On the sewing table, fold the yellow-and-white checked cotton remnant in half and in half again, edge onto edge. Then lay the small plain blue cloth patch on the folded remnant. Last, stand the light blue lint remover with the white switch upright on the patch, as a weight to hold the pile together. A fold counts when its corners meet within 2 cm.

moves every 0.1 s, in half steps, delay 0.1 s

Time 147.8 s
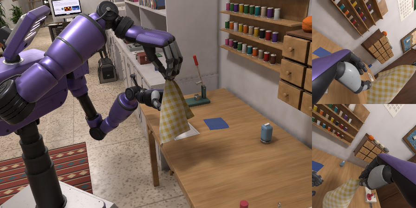C525 R504596526524597498597476492000t523572719i537593721m507595720r478588713l451591691e366587462 L505659574522507403402500478045t527454718i536383719m507382719r478381713l452378691e376742678

hold
hold
hold
hold
hold
hold
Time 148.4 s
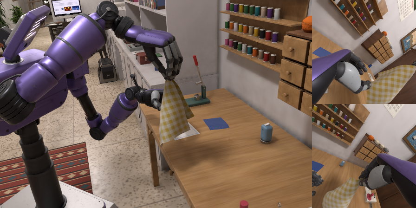C525 R504596526524597498597476492000t523572719i537593721m507595720r478588713l451591691e366587462 L505659574522507403402500478045t527454718i536383719m507382719r478381713l452378691e376742678

hold
R494500503500494500500 L503496500503506500500t500498500i500501500m500501500r500504500l500503500
R493500504500488500500 L507488499507514499500t500491498i500504499m500502499
R493500504500484500500 L514482497509520497500t500497500i500501500m500501500l500503500
R490502507500480500500 L516478499511524497500t500491498i500504499m500503499
R489502505500478500500 L517478500513526496500t500501500i500499500m500500501
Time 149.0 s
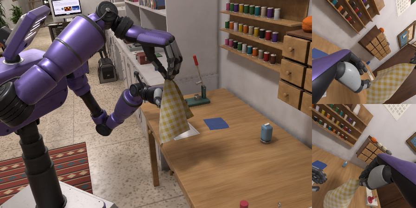C525 R504596527524597500597476501000t523572718i537593721m507595720r478588713l451591691e366588461 L506657573511511401401502489038t527448717i536385719m507383719r478385713l452381691e386738685

R489502505503476500500 L517476500513526496500t500494499i500503500m500502500
R489502505503476500500 L518476499513524496500t500503501i500499501m500499500
R490502507501478501500 L517476497513522496500t500497500i500502500m500502500
R490502507501478501500 L517476497513522496500t499506501i500499500m500501500
R489500508503478500500 L518476499513522496500
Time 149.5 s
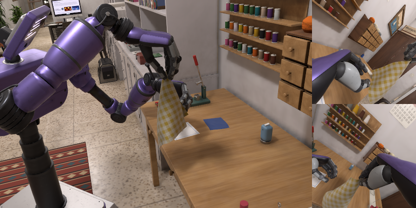C525 R502596529524597505594476522000t523572718i537593721m507595720r478588713l451591691e365593457 L510652571487522403401504515033t527445717i536387719m507385719r478385713l452381691e411723703

R489502505503478500500 L517474497511522497500
R490502504501478501500e508516511 L516476496511522497500
R491502506501478501500e513514513 L517476495511522495500
R490500507501480501500e512512516 L517476495511522495500
R489502505501480501500 L516474493513522496500
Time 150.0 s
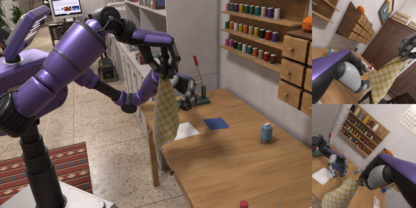C525 R500597531522597510587475542000t522572718i537593721m507595720r478588713l451592691e365596456 L513647570464533412408505539039t526450717i536386719m507386719r478385713l452381691e431707706

R490500507500478500500 L516474493513520496500
R491500508500478500500 L516476493511520495500
R491500508501478501500 L514478492511520495500
R491502506501482501500 L513478490510518496500
R491502503501486501500 L509480492510514496500
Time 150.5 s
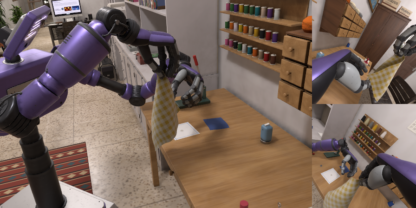C525 R498597534520597515577475559000t522572718i537593721m507595720r478588713l451592691e367598459 L517642569446542427420502560039t526450717i536386719m507386719r478385713l452381691e448690699

R491502503501488501500 L506486494507510496500
R493500504500492500500 L503488497504504496500
L501496499503500497500
R496500501499500501500
hold
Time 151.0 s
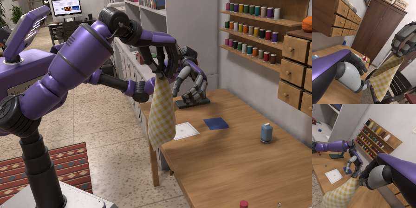C525 R497597534518597516572475565000t522572718i537593721m507595720r478588713l451591691e368599461 L518640568441547435426500567039t526450717i536386719m507386719r478385713l452381691e455680693

hold
hold
hold
hold
R494500497
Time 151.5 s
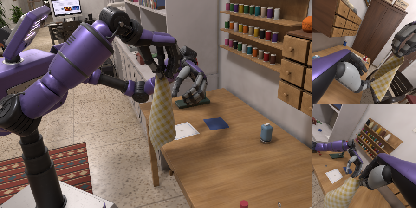C525 R497597534518597516572476565000t522572718i537593721m507595720r478588713l451591691e369599461 L518640568442547434425500566039t526450717i536386719m507386719r478385713l452381691e455681693

R494500497
hold
hold
hold
hold
